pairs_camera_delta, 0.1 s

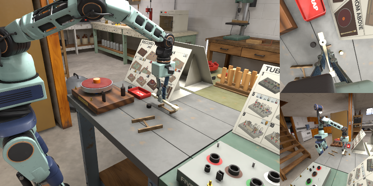R 110 24 1015, 1 91 41, 84 -23 49, 11. Base. Camera 487, 0 -92 -40

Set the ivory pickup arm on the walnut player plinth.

position x=-35 y=-27 z=-4 rotation rx=+0.0 ry=+10.1 rz=+4.7 grip=-11 | base forward=+0 left=+0 turn_left=+0.0
